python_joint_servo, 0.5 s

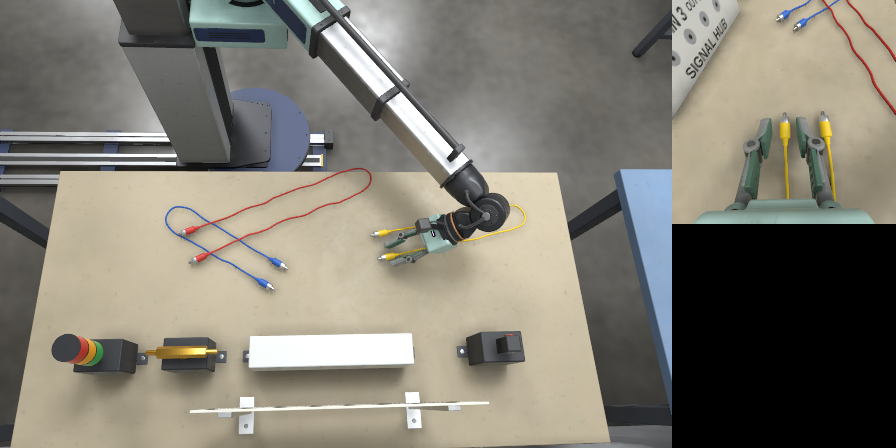R joints 51 85 179 179 -46 -106 111, 393 -675 33, -75 -18 -64, -23 97 -1, 31. Torso joints 623. Camera 189 -983 1073, 7 34 -94, 100 -2 6
arm.servo_j([0.891, 1.481, 0.179, 0.179, -0.802, -1.844, 1.943])
arm.gripper.move(0.031)
torso.move(0.623)

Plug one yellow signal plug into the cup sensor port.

arm.servo_j([0.892, 1.466, 0.179, 0.179, -0.794, -1.833, 1.953])
